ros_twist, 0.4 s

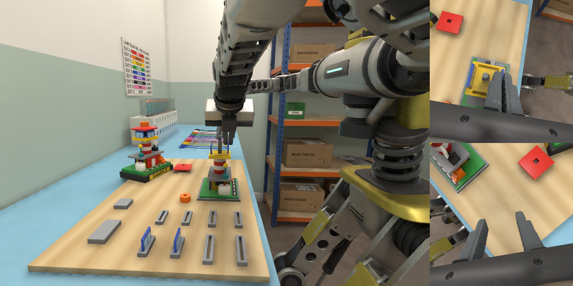R 379 -230 125, 23 44 -87, 89 -47 0, 42. L 360 -15 159, 2 -61 -79, -100 -3 0, 3. Base. Camera 349 543 274, 8 -97 -22, -100 -8 0

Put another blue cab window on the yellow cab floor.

right_twist: {linear: {x: 0.000, y: 0.000, z: 0.000}, angular: {x: 0.00, y: 0.00, z: 0.00}}
right_gripper: {position: 0.042}
left_twist: {linear: {x: -0.003, y: -0.002, z: -0.004}, angular: {x: 0.00, y: 0.00, z: 0.00}}
left_gripper: {position: 0.000}
cmd_vel: {linear: {x: 0.000, y: 0.000}, angular: {z: 0.000}}
